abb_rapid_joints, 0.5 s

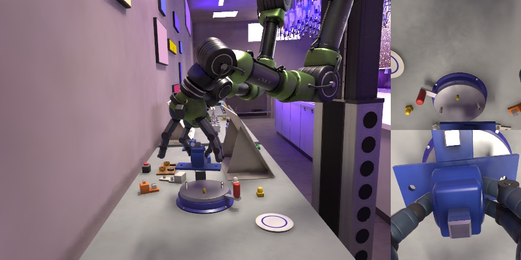R joints -40 16 82 -36 -79 -117, 518 61 165, 0 -1 -100, -93 38 0, 38, tips 0 -25 145, 12 29 147, -12 29 147. L joints 16 16 93 28 -80 136, 600 320 232, 0 0 -100, 86 -50 0, 126, tips 0 75 145, 12 -74 147, -12 -74 147. Torso joints 840. Base. Camera 743 989 415, -23 -96 -18, -97 24 -4
T_ROB_R: MoveAbsJ [-40.1,15.7,81.9,-36.0,-78.9,-116.7], vmax, fine, tool0;
T_ROB_R: g_MoveTo 37.5;
T_ROB_R: Set_thumb [0.0,-25.4,144.6];
T_ROB_R: Set_index [11.5,29.2,146.5];
T_ROB_R: Set_middle [-11.5,29.3,146.5];
T_ROB_L: MoveAbsJ [16.3,15.9,92.9,28.3,-80.1,135.7], vmax, fine, tool0;
T_ROB_L: g_MoveTo 126.1;
T_ROB_L: Set_thumb [0.0,75.2,145.4];
T_ROB_L: Set_index [11.5,-74.1,146.5];
T_ROB_L: Set_middle [-11.5,-74.1,146.5];
Set_torso [840.2];
Set_base [0.0,0.0,0.0];

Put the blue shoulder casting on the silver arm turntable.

T_ROB_R: MoveAbsJ [-43.5,16.2,78.2,-35.4,-74.1,-117.1], vmax, fine, tool0;
T_ROB_R: g_MoveTo 22.7;
T_ROB_R: Set_thumb [0.0,0.7,134.5];
T_ROB_R: Set_index [11.5,4.4,138.6];
T_ROB_R: Set_middle [-11.5,4.4,138.6];
T_ROB_L: MoveAbsJ [16.3,15.9,92.9,28.2,-80.1,135.8], vmax, fine, tool0;
Set_base [0.1,0.0,0.0];
